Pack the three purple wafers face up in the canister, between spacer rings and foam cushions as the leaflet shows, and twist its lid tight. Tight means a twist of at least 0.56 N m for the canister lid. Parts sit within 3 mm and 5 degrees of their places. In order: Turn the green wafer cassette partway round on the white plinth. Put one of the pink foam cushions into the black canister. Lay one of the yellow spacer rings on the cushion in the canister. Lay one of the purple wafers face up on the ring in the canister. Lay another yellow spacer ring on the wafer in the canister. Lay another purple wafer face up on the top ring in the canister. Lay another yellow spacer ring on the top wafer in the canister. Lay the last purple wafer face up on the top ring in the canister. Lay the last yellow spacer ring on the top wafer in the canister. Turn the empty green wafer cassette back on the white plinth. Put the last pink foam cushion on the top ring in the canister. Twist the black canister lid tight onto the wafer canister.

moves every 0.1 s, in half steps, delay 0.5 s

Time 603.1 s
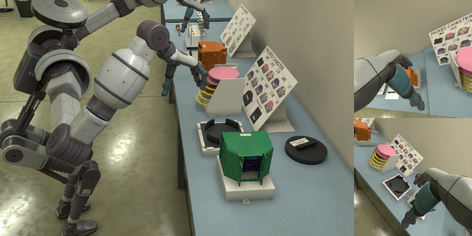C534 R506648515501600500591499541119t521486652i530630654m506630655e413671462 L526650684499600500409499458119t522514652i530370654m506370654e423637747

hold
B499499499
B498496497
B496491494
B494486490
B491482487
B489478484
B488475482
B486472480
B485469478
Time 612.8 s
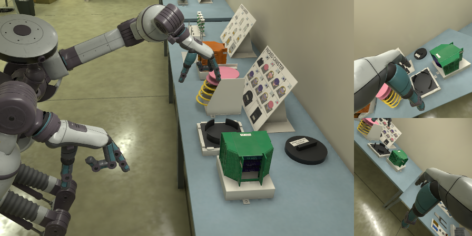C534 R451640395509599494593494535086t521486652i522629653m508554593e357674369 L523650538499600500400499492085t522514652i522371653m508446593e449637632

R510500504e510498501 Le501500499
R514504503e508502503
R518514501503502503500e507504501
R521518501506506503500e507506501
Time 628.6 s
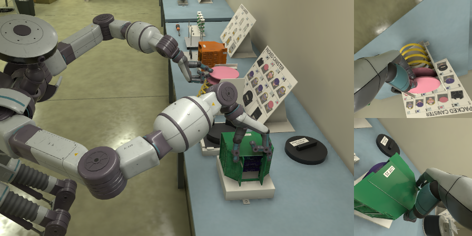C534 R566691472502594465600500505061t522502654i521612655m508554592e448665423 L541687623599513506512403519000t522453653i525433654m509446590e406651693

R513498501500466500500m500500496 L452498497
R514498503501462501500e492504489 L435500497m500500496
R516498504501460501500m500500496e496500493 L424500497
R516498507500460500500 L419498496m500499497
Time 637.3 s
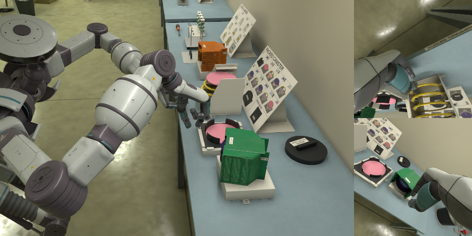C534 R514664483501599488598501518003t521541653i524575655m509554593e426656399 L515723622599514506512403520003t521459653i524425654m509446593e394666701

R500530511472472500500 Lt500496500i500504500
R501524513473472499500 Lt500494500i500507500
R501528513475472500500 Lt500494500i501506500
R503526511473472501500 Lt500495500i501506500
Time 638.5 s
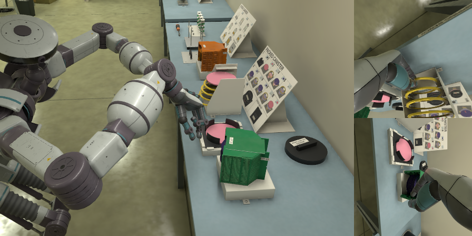C534 R517679488526576440571527565003t521541653i524575655m509554593e434655406 L525723623599513506511403520000t521452654i525433656m509446591e399665698

R499528510473472499500 L428498496
R500528508473472499500 L421500494m500500496
R501528507472470500500 L417500493
R501528507473472501500 L411500490m500499497
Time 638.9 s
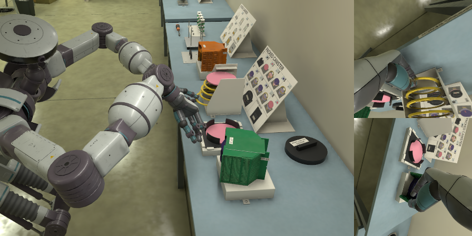C534 R518685490540563433557541572003t521541653i524575655m509554593e435656407 L523723623599513506511403520000t521451653i525433655m509446586e397665700

R500526508475472500500 L417500476
R500526508473472499500 L431500448e507500496
R501528504472472500500 L458488424500500503500i503516494m500499499e551488477
R503530503472472500500 L486468409e581474465
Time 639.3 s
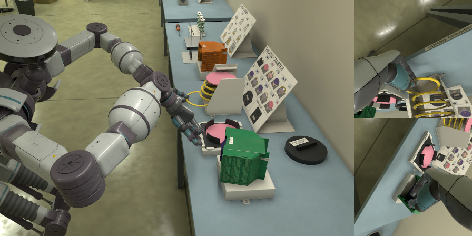C534 R519690492555548431542555572003t521541653i524575655m509554593e436657408 L507722622599513506511403520000t521451653i525433655m509446582e387667705

R501532504475472500500 L504452408500500506500
R501528504475472500500e497500497 L513436411499500507500
R501524504473472499500 L523432415499500507500
R500524506472470500500 L534440415500500506500
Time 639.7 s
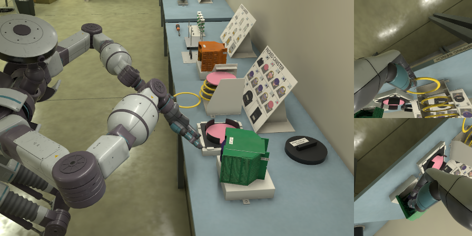C534 R520694494568534436528569567003t521541653i524575655m509554593e436657409 L491722614599513506511403520000t521451653i525433655m509445580e386667705

R501528504473470501500 L552460417500500508500
R503528503475472500500 L571472421499500507500e586466422
R503528503473472499500 L581484425500500506500t504484494
R503526503473472499500e494498494 L582490429500500506500
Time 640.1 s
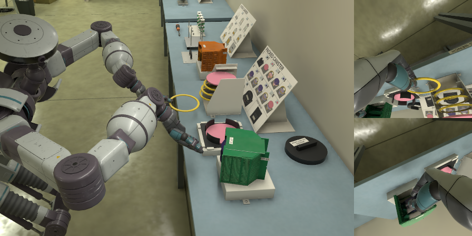C534 R521700495581522445516581556003t521541653i524575655m509554593e436658408 L491711596598517506515403520000t521452653i525434655m509445579e405658694

R503522503475474500500 L582490432499500504500
R500520503477476500500 L582492432499500504500
R500518503483482500500 L578496436500500506500
R503512500489488500500 L569496445
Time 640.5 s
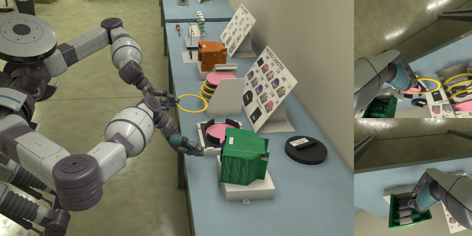C534 R521706497591512460505591541003t521541653i524575655m509554593e435660407 L503704579597522506520404520000t521452653i525434655m509445579e423652679

R501504501494492500500 L551496460500502503500
R499502501497496500500 L531498475
L517498489
L508500494
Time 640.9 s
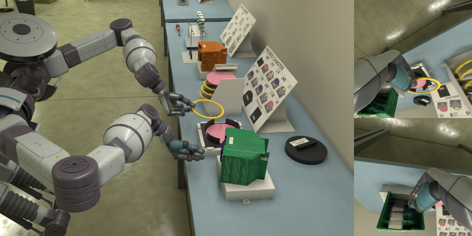C534 R522710498597506475500597524003t521541653i524575655m509554593e434659406 L521702564596526506524405521000t522452653i525434655m509445579e437650662

L506500497
hold
hold
hold
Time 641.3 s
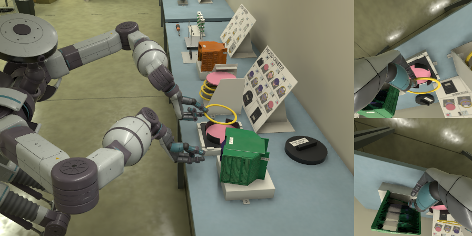C534 R523711498598505480499598520003t521541653i524575655m509554593e434659405 L530701556596528506526406520000t522452653i525434655m509445579e442650655

hold
L500500500
hold
R501500501 L500500500
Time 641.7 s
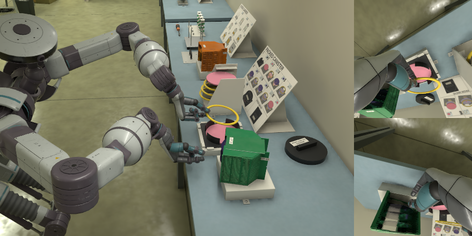C534 R522711498598505480499598520003t521541653i524575655m509554593e434659405 L531701555596528506526406520000t522452653i525434655m509445579e442650654

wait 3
R511498497 L503512492497498503500
R528498494 L504526482496498504500
R551498491 L507540476494498503500e514516480
R564498490e508494508 L508546477494498503500
R562496489 L507548484
R552498490 L506546494t503488496i501512496
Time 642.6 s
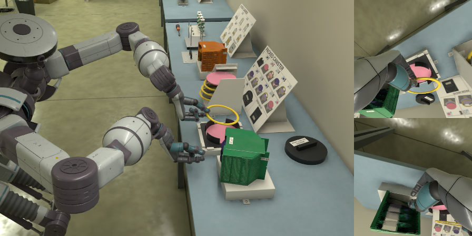C534 R523711499598505480499598520003t521541653i524575655m509554593e434659406 L531701555596528506526406520000t522452653i525434655m509445579e442651654

R540502491 L501538501t501496499i500504499
R530500493t500502500i500497500 L499528501t500501500i501500500
R516498496500498500500t500505500i501493500 L500512500500502503500i501500500
R507498499 L500504500500502506500i500499500
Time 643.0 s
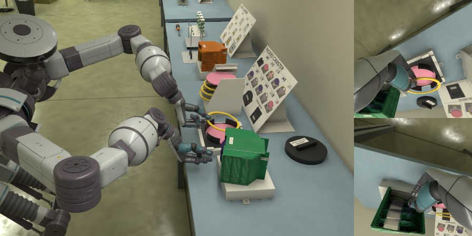C534 R534710497598505479499598520003t521541653i524575655m509554593e436659408 L533710551595531506529407524000t522452653i525434655m509445579e445655650

R501496499t500505500i501493499 L503496500499500513500t501500500
R500496500t500504500i501495499 L504496501499500521500t500503499i499497499
R500496500t500504500 L506494500499500530500t500507500i499492499m500501504
R500496500t500501500i499500500 L506494500499500535500t500507500i499491499m500501508
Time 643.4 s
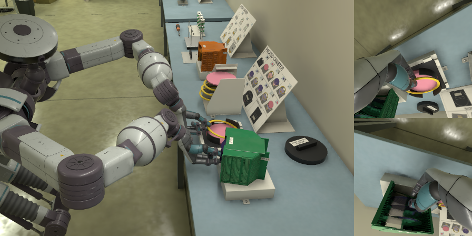C534 R542710495598505480499598520002t521542653i524574656m509554593e437659409 L533717551595531506529407524000t521454653i525433656m509445579e446659650

Rt501505498i501495498m500500499 L504494499497500540500t500503500i499495500m500500506e514488469
Rt501510496i502489496m500499496 L503496500496500538500m500500503
Rt502514495i503485494 L500500500499500533500t500498500i500502500m500500503
Rm500500496 L497506500500500525500t500499500
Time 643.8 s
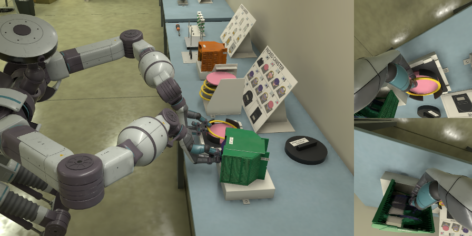C534 R542710495598505480499598520000t521548653i525566655m509554593e437659409 L533717551591542505539411525000t521455653i525431655m509445579e447658648

Rm500500496 L493506499500498514500i500501500m500500503
Rm500500496 L486506500m500500503
R487498501m500500496 L467494499500500494500
R472498506m500500496 L452480503500500489500m500500503
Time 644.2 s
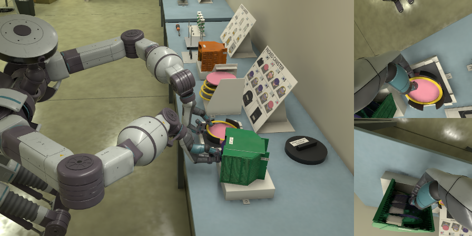C534 R542709495598505480499598520000t522549653i525565654m509554591e437659409 L533717551576565504561426527005t521460653i524424655m509445586e449657643

R452496511e493492493 L445472516501500484500e473474547
R438498514m500500496e490492490 L448476538501500482500m500500502
R428498516e490496490 L460490568503500477500
R424500517e490496490 L472502593503500475500
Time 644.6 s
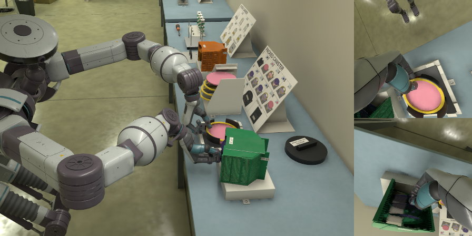C534 R542709495598505480499598520000t522550653i526565654m509554586e437659408 L531719550570571504567431527003t521459653i524425655m509446590e449657643

R418500517m500502498 L479508606503502477500
R414496521 L482506609503502477500
R415498534 L479510609503500477500
R428496550 L482508609503500475500e415522591
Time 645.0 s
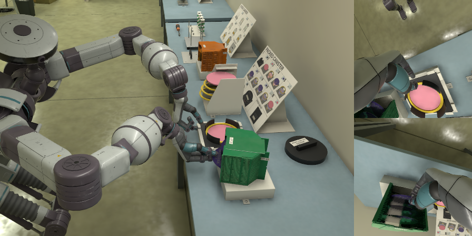C534 R531709497598505481499598520000t522550653i526565654m509554581e435658406 L520713556579561505558423526003t521459653i524425655m509446593e442653656

R460496574e552486561 L482508609503500475500e411522583
R493490592499500501500 L482510609504500476500e408524578
R516474600500494506500 L483508610504500476500e402522572
R523468596500490511500 L483512607503502477500
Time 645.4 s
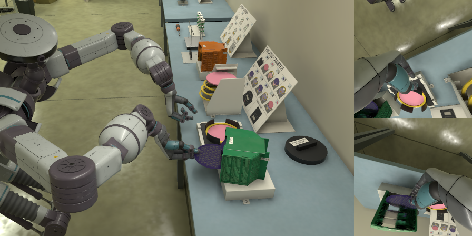C534 R513709501598505481499598520000t522550653i526565654m509556579e434658406 L516714578589546505544413524003t521459653i524425655m509446593e426657676

R535462589501486513500 L483504591501502479500
R547468583501484516500 L484508572503500483500
R568470571501480516500 L493504550503500489500
R581476558503478517500 L496504530501500493500
